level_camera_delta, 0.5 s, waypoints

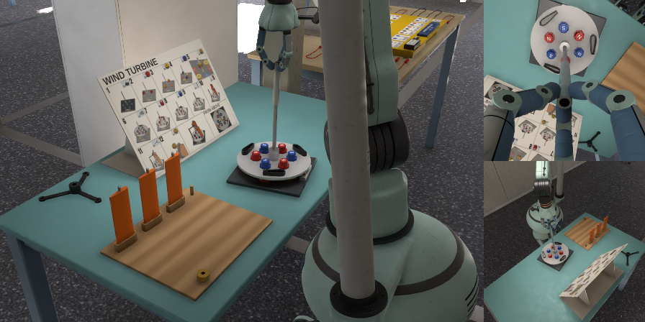R 86 403 1162, 0 100 0, -56 0 -83, 10, tips 0 -13 147, 12 6 146, -11 6 146. Base. Camera 713, 0 50 86, 100 0 0

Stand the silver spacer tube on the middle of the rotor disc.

R500510500500500500490t500510495i489491493m511493494 B500500500
